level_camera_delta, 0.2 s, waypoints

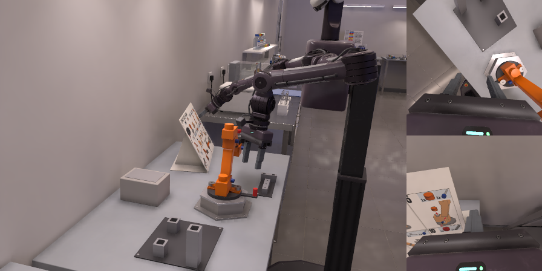R -4 548 2200, -73 67 13, 18 0 98, 0. L 185 461 1222, -12 99 -7, -53 0 85, 60. Base. Camera 1525, 1 29 96, 100 -4 0

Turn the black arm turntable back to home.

R495503499500500500500 L500500500 B500500500
